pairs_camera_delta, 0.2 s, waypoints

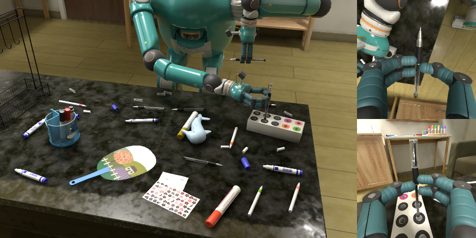R 332 -68 1306, 84 31 -44, -54 48 -70, 3, tips 0 -10 129, 12 9 130, -12 9 130. L 259 -227 1410, 0 82 57, 6 -57 82, 2, tips 0 12 128, 12 -7 130, -12 -7 130. Base. Camera 1277, 0 -82 -57

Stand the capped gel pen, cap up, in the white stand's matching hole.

R: position x=-1 y=+5 z=+2 rotation rx=+0.0 ry=+0.0 rz=+0.0 grip=-3 thumb thumb_x=+0 thumb_y=+14 thumb_z=-9 index index_x=+0 index_y=-12 index_z=-7 middle middle_x=+0 middle_y=-13 middle_z=-8 | L: position x=+0 y=+0 z=+0 grip=-2 thumb thumb_x=+0 thumb_y=-14 thumb_z=-9 index index_x=+0 index_y=+11 index_z=-7 middle middle_x=+0 middle_y=+13 middle_z=-8
